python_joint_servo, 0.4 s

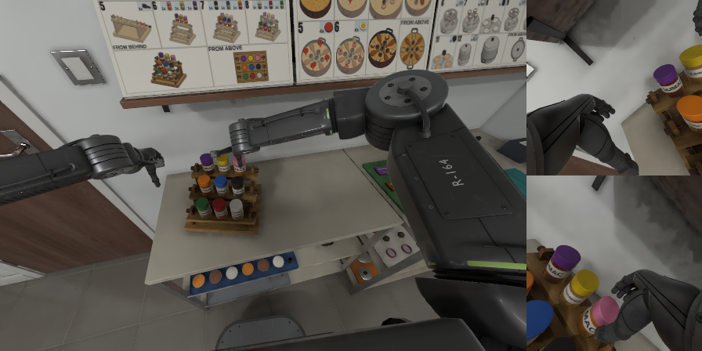R joints 107 12 -118 91 57 -55 90, 603 26 219, 15 2 -99, 98 13 15, 57, tips 13 5 105, 18 74 106, 3 74 105, -10 75 102, -23 73 92. L joints 108 64 -113 119 49 -63 75, 543 269 237, 14 2 -99, -98 -13 -14, 79, tips 13 7 104, 18 -84 105, 3 -85 105, -10 -85 102, -24 -85 87. Torso joints 730. Base. Camera 132 -6 620, 68 -8 -73, -11 -99 0
right.servo_j([1.870, 0.216, -2.057, 1.588, 0.987, -0.965, 1.566])
right.gripper.move(0.057)
right.move_thumb(0.013, 0.005, 0.105)
right.move_index(0.018, 0.074, 0.106)
right.move_middle(0.003, 0.074, 0.105)
right.move_ring(-0.010, 0.075, 0.102)
right.move_little(-0.023, 0.073, 0.092)
left.servo_j([1.878, 1.120, -1.970, 2.078, 0.854, -1.092, 1.316])
left.gripper.move(0.079)
left.move_thumb(0.013, 0.007, 0.104)
left.move_index(0.018, -0.084, 0.105)
left.move_middle(0.003, -0.085, 0.105)
left.move_ring(-0.010, -0.085, 0.102)
left.move_little(-0.024, -0.085, 0.087)
torso.move(0.730)
base.move(0.000, 0.000, 0.000)

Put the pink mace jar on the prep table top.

right.servo_j([1.810, 0.230, -2.025, 1.592, 0.924, -0.992, 1.573])
right.gripper.move(0.029)
right.move_thumb(0.013, 0.017, 0.105)
right.move_index(0.018, 0.062, 0.106)
right.move_middle(0.004, 0.063, 0.105)
right.move_ring(-0.010, 0.060, 0.102)
right.move_little(-0.023, 0.062, 0.092)
left.servo_j([1.874, 1.070, -1.971, 2.062, 0.844, -1.100, 1.358])
left.gripper.move(0.072)
left.move_thumb(0.013, 0.002, 0.105)
left.move_index(0.018, -0.081, 0.105)
left.move_middle(0.003, -0.083, 0.105)
left.move_ring(-0.010, -0.082, 0.102)
left.move_little(-0.024, -0.084, 0.089)
